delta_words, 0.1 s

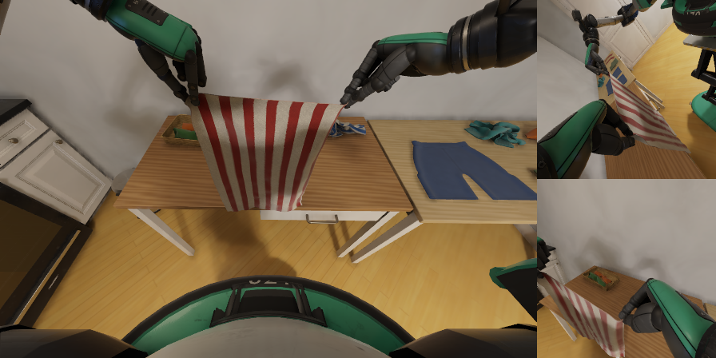R 143 169 316, -58 82 -1, -13 -9 99, 0, tips 7 44 124, 18 45 123, 6 44 64, -10 43 57, -22 42 51. L -138 169 314, 0 99 17, -100 0 3, 0, tips 14 -38 126, 17 -51 125, 7 -45 63, -10 -43 56, -22 -41 51. Base. Head 0 52. Camera 1462, 0 79 61, 100 0 0

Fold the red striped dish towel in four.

R down 21 near 1t508507498i501494498m500500500r500500500l500500500 L down 22 near 1 tipaway 0 open 1t503476491i504519492m500500500r500500500l500500500 B500500500 E500500
